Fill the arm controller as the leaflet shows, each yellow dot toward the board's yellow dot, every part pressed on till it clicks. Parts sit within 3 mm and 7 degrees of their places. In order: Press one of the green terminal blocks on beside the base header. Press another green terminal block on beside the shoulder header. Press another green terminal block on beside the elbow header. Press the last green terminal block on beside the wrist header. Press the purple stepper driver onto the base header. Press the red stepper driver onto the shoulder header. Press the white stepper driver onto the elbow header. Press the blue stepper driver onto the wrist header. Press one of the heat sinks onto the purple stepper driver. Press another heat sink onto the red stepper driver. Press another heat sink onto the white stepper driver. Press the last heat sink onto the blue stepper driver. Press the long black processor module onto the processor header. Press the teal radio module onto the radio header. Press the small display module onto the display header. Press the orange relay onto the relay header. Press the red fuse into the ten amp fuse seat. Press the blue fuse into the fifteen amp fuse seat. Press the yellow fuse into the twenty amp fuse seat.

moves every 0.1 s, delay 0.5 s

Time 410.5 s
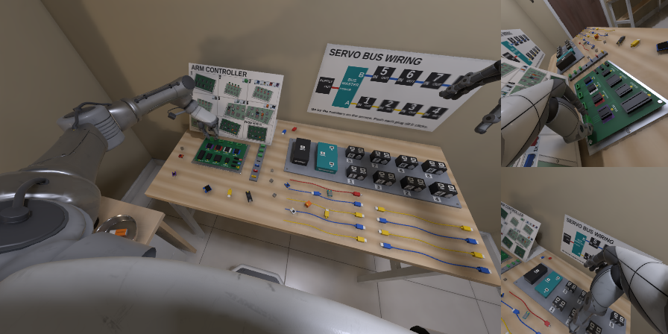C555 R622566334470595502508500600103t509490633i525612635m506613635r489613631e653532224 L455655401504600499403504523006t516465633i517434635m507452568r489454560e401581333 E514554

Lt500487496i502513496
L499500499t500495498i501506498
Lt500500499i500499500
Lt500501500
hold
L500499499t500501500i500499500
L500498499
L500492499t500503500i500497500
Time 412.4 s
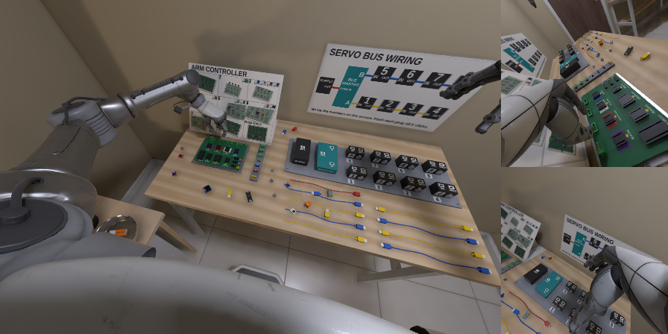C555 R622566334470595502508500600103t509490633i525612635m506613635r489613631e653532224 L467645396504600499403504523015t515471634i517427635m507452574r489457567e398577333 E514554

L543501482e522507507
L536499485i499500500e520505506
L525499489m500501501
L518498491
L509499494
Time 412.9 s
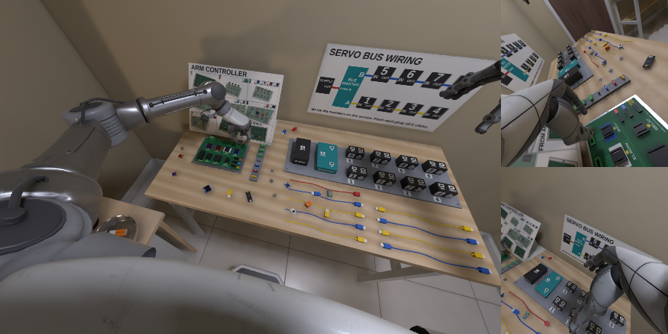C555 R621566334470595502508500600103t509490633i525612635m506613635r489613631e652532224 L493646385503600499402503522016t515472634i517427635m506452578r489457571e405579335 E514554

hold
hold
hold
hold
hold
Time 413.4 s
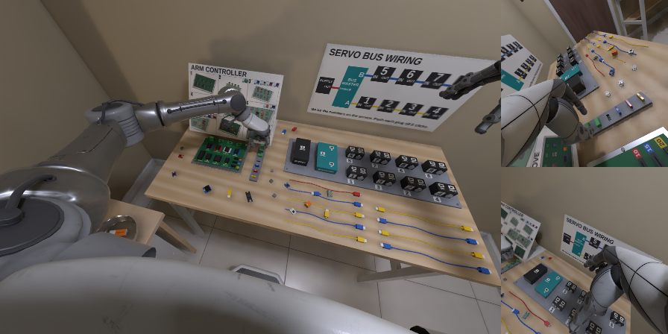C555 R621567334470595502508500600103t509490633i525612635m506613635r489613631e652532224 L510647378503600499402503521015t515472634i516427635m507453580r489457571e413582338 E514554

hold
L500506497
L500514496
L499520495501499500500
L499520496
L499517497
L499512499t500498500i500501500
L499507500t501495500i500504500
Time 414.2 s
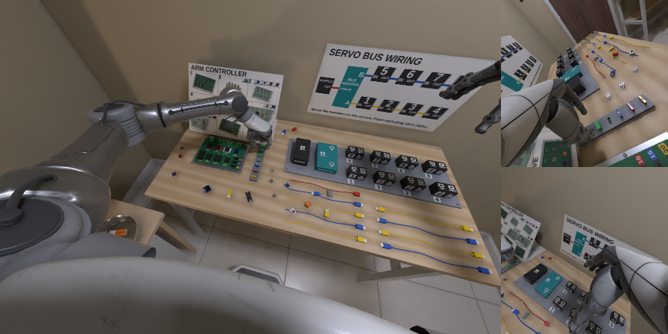C555 R621566334470595502508500600103t509490633i525612635m506613635r489613631e652532224 L511647377503600500402503521015t515472634i516427635m507453580r489457571e414582338 E514554

Lt501495500
L499500499t501495500i500505500
Lt500498500i500505500
Lt500501500i501505500
Li501505500
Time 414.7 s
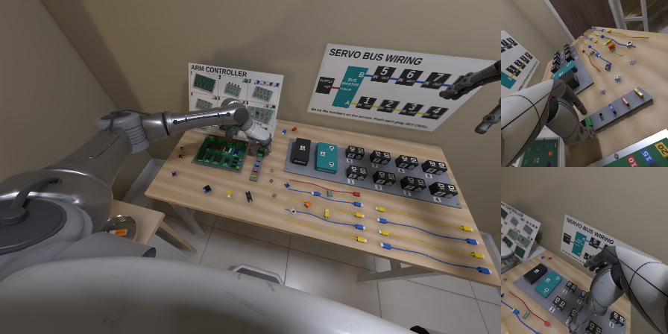C555 R621566334470595502508500600103t509490633i525612635m506613635r489613631e652532224 L511657376503600500402503520015t515471634i516427635m507453580r489457571e415587336 E514554

Lt501494499i501504499
Lt502486496i501509497m500500497r500499498
Lt502480494i502514495r500500497
Lt502481494i502515494m500500496r500500497
L499498499t502482494i503516494m500500497r500500497
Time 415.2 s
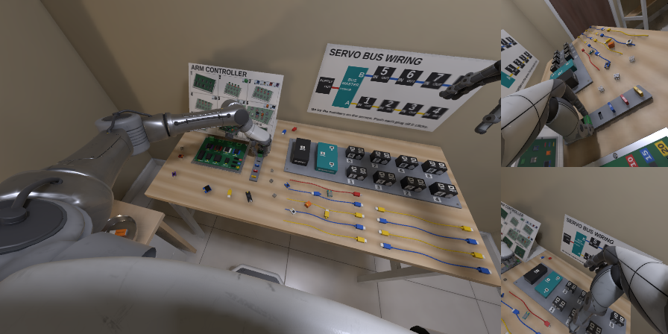C555 R621566334470595502508500600103t509490633i525612635m506613635r489613631e652532224 L511657376503600500402503520008t516467635i517433636m507453580r489457571e415588336 E514554

L499490499t502482494m500500497r500500497
L497480500t502482494m500500497r500500497
L489471503t502482494m500500497r500499497
L478469509t502483495m500500497r500499497
L463476517t502483495i502517494m500500497r500499497e482480501
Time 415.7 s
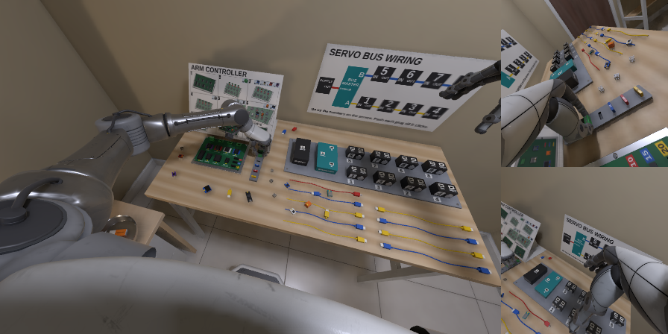C555 R621566334470595502508500600103t509490633i525612635m506613635r489613631e652532224 L511658376503600500402503520005t516465634i517435635m507453577r489457568e415588336 E514554

L452487522499500500500t502483495m500500497r500499498
L446494525t502482494m500499497r500499498
L444498525t502482494r500499499
L444499524499501500500
L446501522
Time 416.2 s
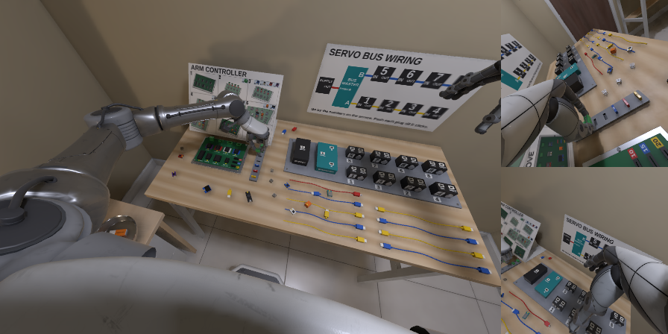C555 R621567334470595502508500600103t509490633i525612635m506613635r489613631e652532224 L507648378503600501402503520005t516465634i518434635m507453572r489456563e410583336 E514554

L453505519
L463509515e500499500
L478512509
L490513504
L497509500
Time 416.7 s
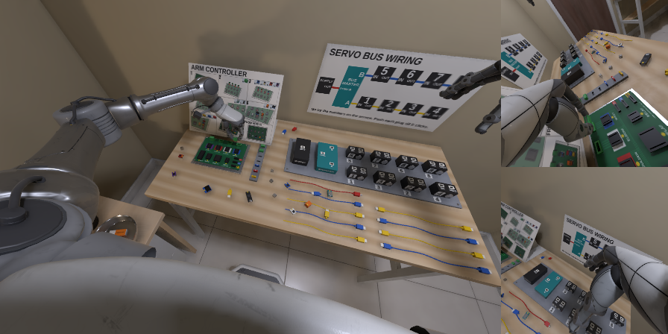C555 R621566334470595502508500600103t509490633i525612635m506613635r489613631e653532224 L481644390504600500402504521006t516465634i517435635m507452568r489454560e400577334 E514554

L499503499
hold
hold
hold
hold
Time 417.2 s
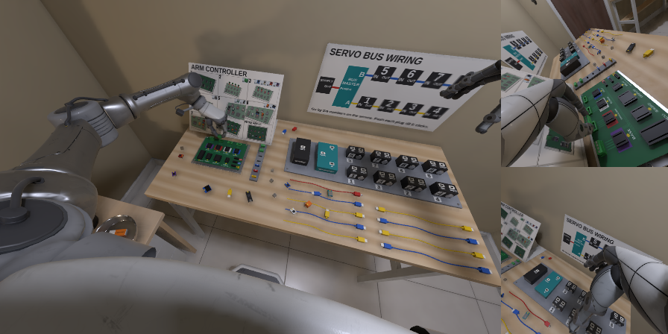C555 R621566334470595502508500600103t509490633i525612635m506613635r489613631e653532224 L465649397504600499402504521006t516465634i517435635m507452568r489454560e399578333 E514554

hold
L500500499
L502501500
L502504501500500499500
L501506500
L499507499
L499505499
L500504499
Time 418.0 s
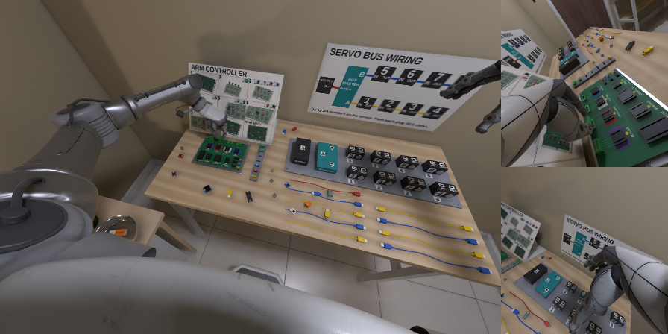C555 R621566334470595502508500600103t509490633i525612635m506613635r489613631e653532224 L465650397503600499402504521006t516465634i517435635m507452568r489454560e399578333 E514554

L500503499
L499503499
L499503499
L500503499
L500503499
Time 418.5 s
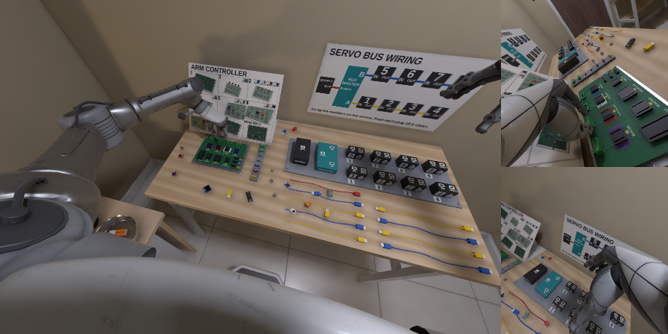C555 R621566334470595502508500600103t509490633i525612635m506613635r489613631e653532224 L466653398504600499402504521006t516465634i517435635m507452568r489454560e401580333 E514554

L499503499
L499503499
L499504499
hold
L499505499
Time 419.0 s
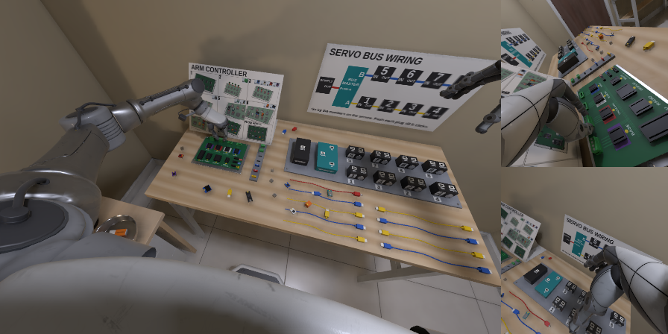C555 R621566334470595502508500600103t509490633i525612635m506613635r489613631e653532224 L466655398504600499402504521006t516465634i517435635m507452568r489454560e402581333 E514554

hold
L499504498
L499500500
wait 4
L499500500t503485496i501514495m500499500r500499500
Lt501494498i500506498
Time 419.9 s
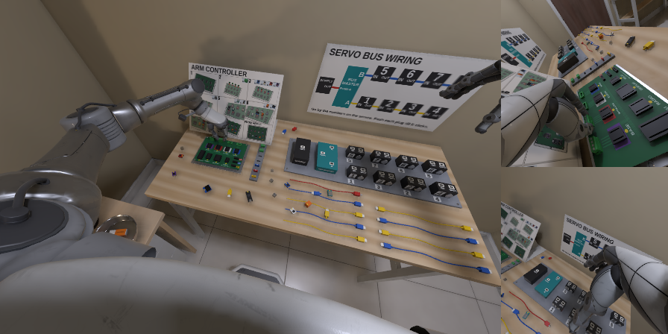C555 R622566334470595502508500600103t509490633i525612635m506613635r489613631e653532224 L466655398504600499402504521006t516465634i517435635m507452568r489454560e402581333 E514554

Lt500501500i501500500m500501500r500501500
Li501500500m500501500r500501500
Li500499500
L499498499
L499490499t500501500i500499500
L501482498t499505500i500495500m500500501r500500501
L511476495t499506500i499495500m500500504r500501505
L524478491t499504500i499496500m500500506r500501506
L537484489t500501500m500500507r500501506
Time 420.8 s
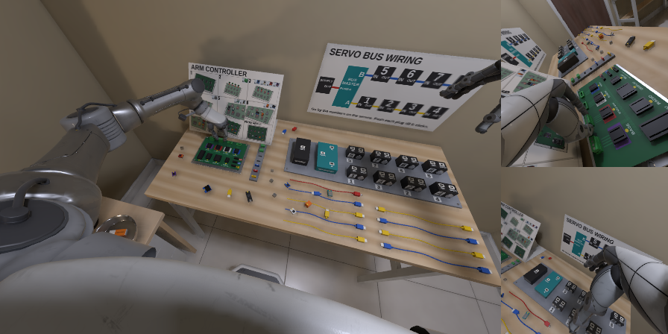C555 R621566334470595502508500600103t509490633i525612635m506613635r489613631e653532224 L466655398504600499402504521008t516467634i517432636m507452568r489454560e402581333 E514554

L546491487r500501506e517499509
L550497485500500500500m499499504
L550500485m499500502
L549502484501500500500m500500502r500500501
L548502483m500500502
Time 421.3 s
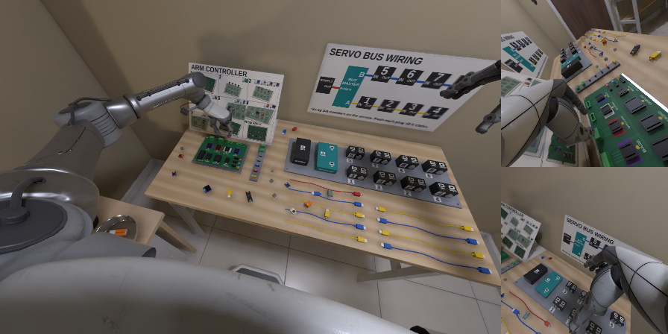C555 R621566334470595502508500600103t509490633i525612635m506613635r489613631e653532224 L472646396504600499402504521017t515472634i516427636m507453573r489456566e400578333 E514554

L542502485m500500502e524504508
L535501488
L526500491
L518499493m500500501
L509499495
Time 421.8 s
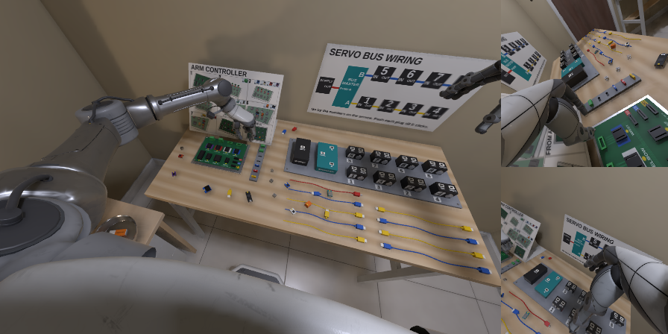C555 R621566334470595502508500600103t509490633i525612635m506613635r489613631e652532224 L497646389503600500402503521016t515472634i516426636m507453578r489456571e409580337 E514554

hold
hold
L498500500500500500500
hold
hold
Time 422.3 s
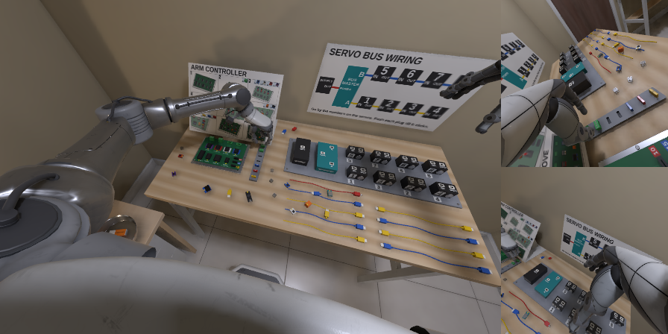C555 R621566334470595502508500600103t509490633i525612635m506613635r489613631e652532224 L512646384503600500402503521016t515472634i516426636m507453580r489456571e418581340 E514554

hold
L499506498
L499513498
L499519498
L500519498500499500500
L500517498
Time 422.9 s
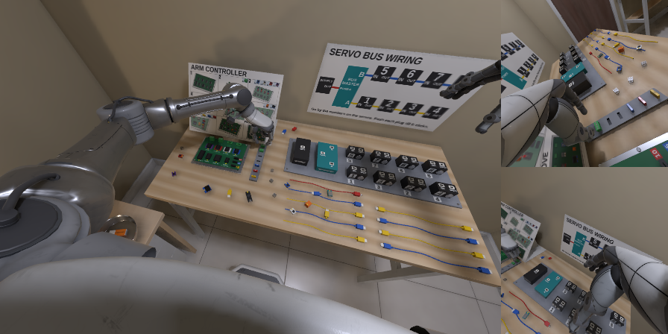C555 R621566334470595502508500600103t509490633i525612635m506613635r489613631e652532224 L513646384503600500402503521016t515472634i516426636m507453580r489456571e419581340 E514554

L499513499t500498500i500502500
L499507499t501495500i500505500
L499503500i500505500
Lt501496500i500506500
Lt500496500i500506500
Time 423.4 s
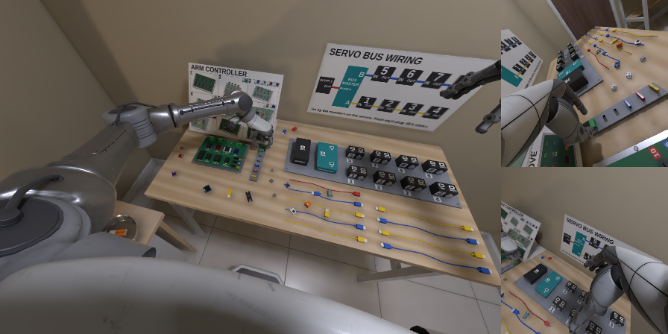C555 R621566334470595502508500600103t509490633i525612635m506613635r489613631e652532224 L513653383503600499402503521016t515472634i516426636m507453580r489456571e421585339 E514554

Lt500501500i501506500
Lt500497499i500504499
Lt501490497i502509496m500500498r500500498
Lt501483495i502514494m500500496r500500497
Lt502482494i503516494r500500497
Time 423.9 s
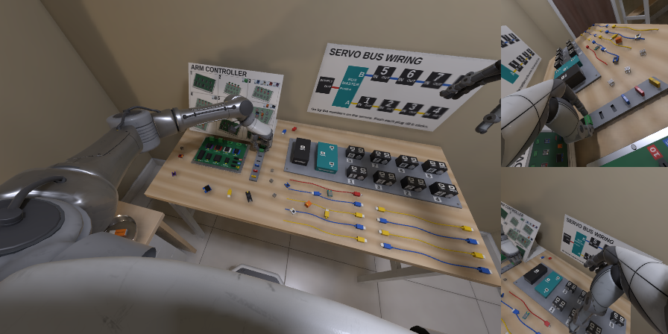C555 R621566334470595502508500600103t509490633i525612635m506613635r489613631e652532224 L513657384503600499402503520009t516467634i517432636m507453580r489456571e422587338 E514554

Lt501483495m500500497r500500497
L499497499t501483495m500500497r500500497
L498489498t501484495m500500497r500500497
L497480499t502483495m500500497r500500497
L489472502t502484495m500500497r500499497
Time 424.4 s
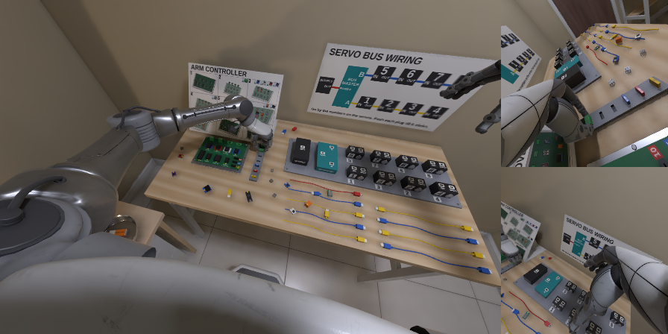C555 R621566334470595502508500600103t509490633i525612635m506613635r489613631e652532224 L513657384503600500402503520007t516467634i517435635m507452578r489456569e422587338 E514554

L478470506t502484495m500500497r500499497
L462477511t502484495m500500497e478483499
L449487515t502484495m500500497r500499498
L443495516500501499500t502484495m500499497
L444499515t502483495r500498499
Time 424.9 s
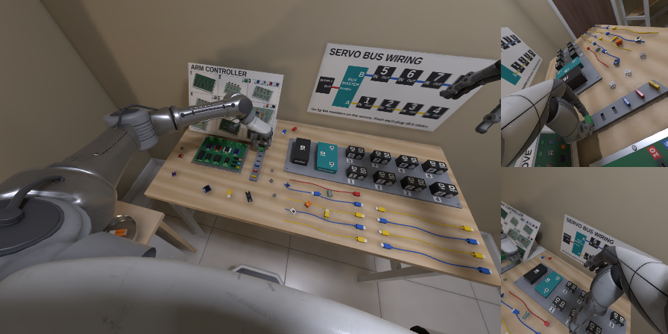C555 R621566334470595502508500600103t509490633i525612635m506613635r489613631e652532223 L513653383503600500402503520006t516466634i518435635m507452573r489456565e420585338 E514554

L451504514t502483495
L461509511t502484495
L476513506
L488514502
L497509500e506502503
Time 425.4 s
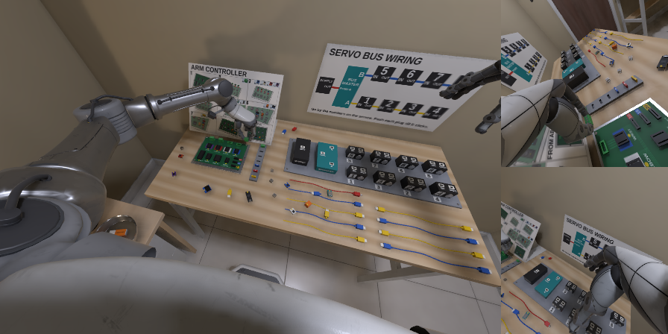C555 R621566334470595502508500600103t509490633i525612635m506613635r489613631e652532224 L493644390504600500402504521006t516466634i518435635m507452569r489455561e407579337 E514554

L499503500
hold
hold
hold
hold
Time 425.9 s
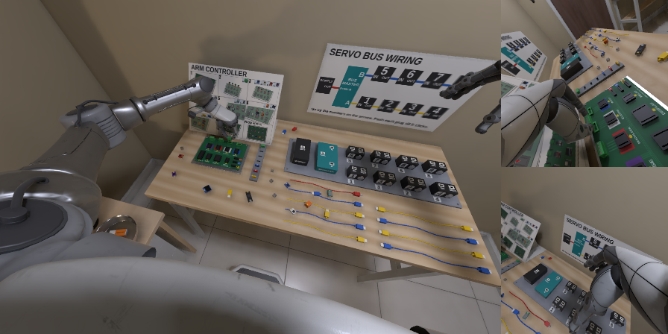C555 R621566334470595502508500600103t509490633i525612635m506613635r489613631e653532224 L477649395504600500402504521007t516466634i518435635m507451568r489453560e403580334 E514554

hold
L499500499500499501500
L499501500500497502500
L499503500500497501500
L500506500500498500500
L499507499
L499506499
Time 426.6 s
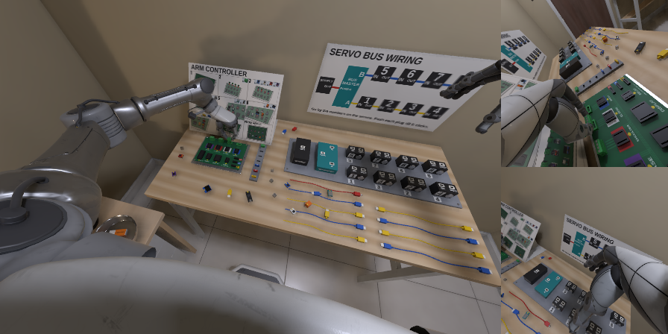C555 R621566334470595502508500600103t509490633i525612635m506613635r489613631e652532224 L477650395504600500402504521007t516466634i518435635m507451568r489453560e403580334 E514554

L499504499
L500503499
L500502499
L499502499
L499503499
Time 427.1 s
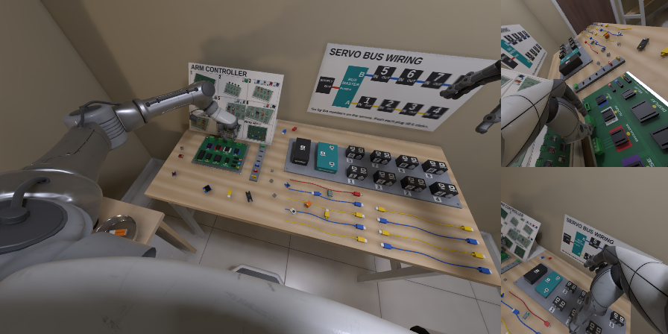C555 R621566334470595502508500600103t509490633i525612635m506613635r489613631e652532224 L476653395502600500402502518007t516466634i518435635m507451568r489453560e403581334 E514554

L499504499
hold
hold
L499503499
L499504499
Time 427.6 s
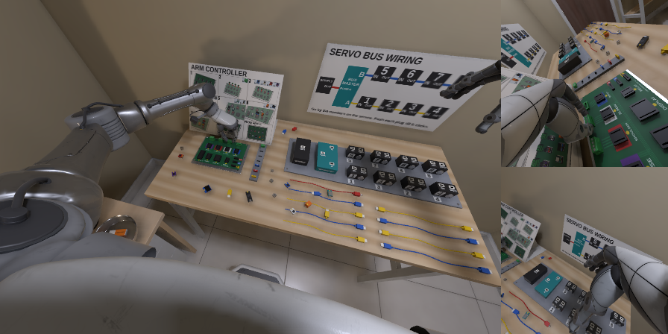C555 R621566334470595502508500600103t509490633i525612635m506613635r489613631e652532224 L477654395502600500402502518006t516466634i518435635m507451568r489453560e404582334 E514554

hold
L499504498
hold
L499500500
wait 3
Lt504483495i502515495
Lt503486496i501513496
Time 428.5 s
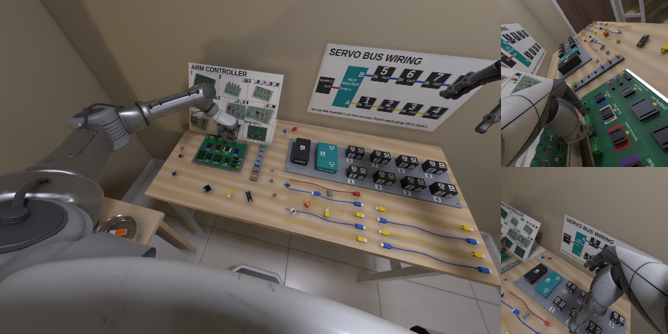C555 R622566334470595502508500600103t509490633i525612635m506613635r489613631e653532224 L477655396502600500402502518006t516466634i518435635m507451568r489453560e404582334 E514554

L499500499t501494499i500505499
Lt500501500i501500500
Li501500500
Lt500501500i500500499
L499499499i500499500
Li500500499
L500492499t500503500i500497500
L501483499t500504500i500496500
L510477498
L522477496t500501500i499497500m500501505r500502505
L536483495500501499500m500502508
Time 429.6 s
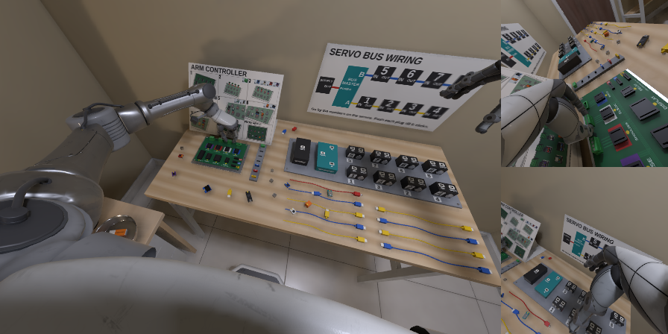C555 R621566334470595502508500600103t509490633i525612635m506613635r489613631e652532224 L477655395502600500402502518010t516468634i518433635m507451568r489453560e404582334 E514554

L546491494500502499500m500502508r500501506
L551498494t500501500m500500506r500501506e535502514
L551501494500501500500m500500505r500501505
L545501495500501499500m500500502
L537501495m499500502
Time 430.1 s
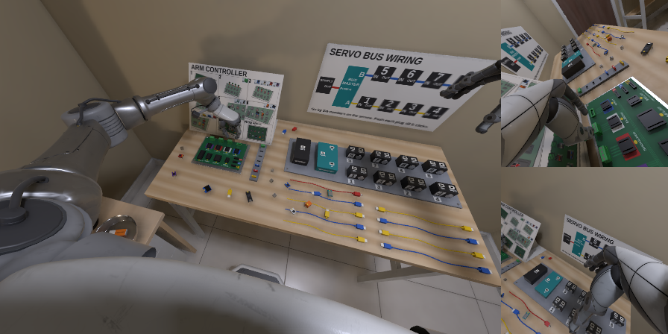C555 R621566334470595502508500600103t509490633i525612635m506613635r489613631e653532224 L481647395502600500402502518015t515471634i517429635m507452569r489454562e404579335 E514554

L527500496501501499500i499500500r500500501
L519500497
L510499498
L503499499
L500499500500500500500
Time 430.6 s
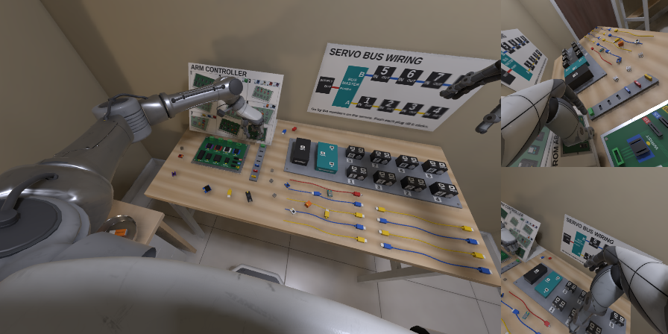C555 R621566334470595502508500600103t509490633i525612635m506613635r489613631e652532224 L505646392503600499402503520016t515472634i517427635m507453579r489456570e419580340 E514554

hold
L499499499
hold
hold
hold
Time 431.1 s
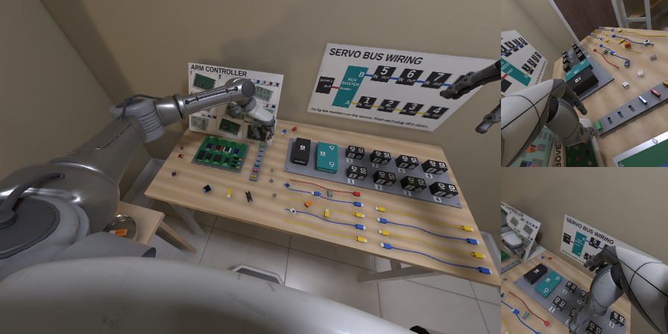C555 R621566334470595502508500600103t509490633i525612635m506613635r489613631e652532224 L514646391503600500402503521016t515472634i516427635m506453580r489456571e426581341 E514554

hold
L498499499
hold
L498499499
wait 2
L499506498
L499514496500499500500
L499520495
L500520496
L500517497
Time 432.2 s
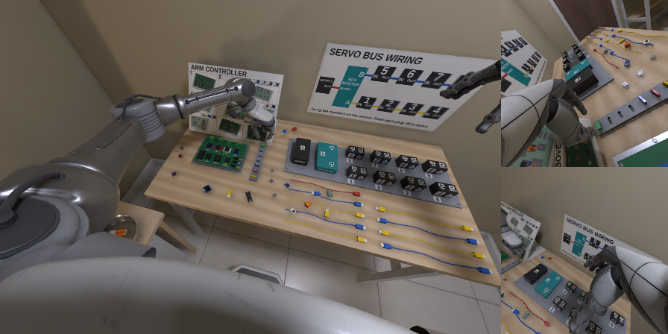C555 R621566334470595502508500600103t509490633i525612635m506613635r489613631e652532224 L514646391503600500402503521016t515472634i516427635m506453580r489456571e426581342 E514554

L499513498t500499500i500501500
L499507499t501496500i500504500
hold
Lt501496500i500505500
Lt500497500i500505500
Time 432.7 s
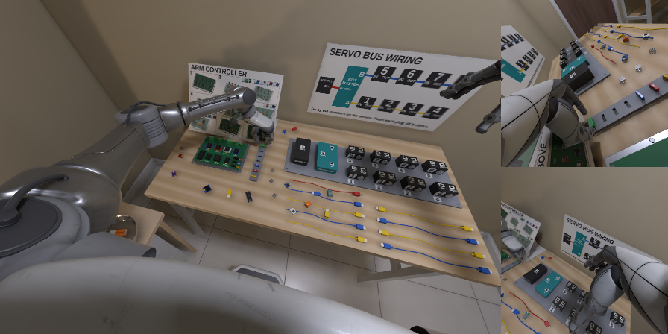C555 R621566334470595502508500600103t509490633i525612635m506613635r489613631e652532224 L515654390503600499402503520016t515472634i516427635m506453580r489456571e427585340 E514554

Lt500497500i500505500
Lt501497500i501505500
Lt500497499i501504499
Lt501490497i502510496m500500497r500500497
Lt501484495i502515494
